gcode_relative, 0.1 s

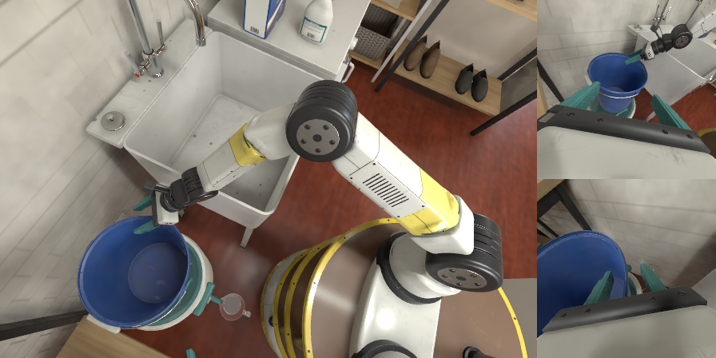R 791 38 245, 56 47 -68, 61 -79 -4, 58. L 523 287 393, 63 -58 -51, -68 -73 0, 110. Camera 477 92 1038, 3 -40 -92, -90 -40 14

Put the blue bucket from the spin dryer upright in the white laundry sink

T1 G91 G1 X4.5 Y3.7 Z-6.4 A0.0 B0.1 C-0.2 S57.7
